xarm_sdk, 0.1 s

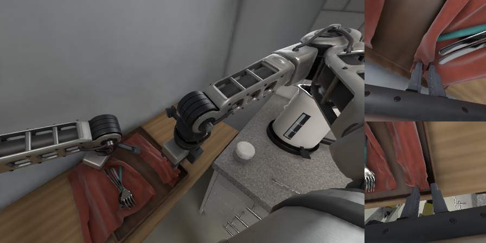R 305 -95 79, 12 16 -98, 39 -91 -10, 23. L 436 136 22, 26 37 -89, -82 57 0, 13. Base. Head -22 45. Camera 115 -31 449, 66 -27 -71, -37 -93 0
right.set_servo_cartesian([305.2, -95.1, 79.3, -174.1, -9.7, 22.3])
right.set_gripper_position(179)
left.set_servo_cartesian([436.3, 135.8, 21.6, -179.7, 27.3, -124.6])
left.set_gripper_position(101)
base.move(0.0, 0.0, 0.0)
head.move(-22.0, 45.0)

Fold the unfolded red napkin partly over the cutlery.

right.set_servo_cartesian([305.6, -94.7, 79.1, -174.1, -9.7, 22.3])
left.set_servo_cartesian([434.6, 138.7, 19.6, -180.4, 27.2, -124.8])
left.set_gripper_position(79)
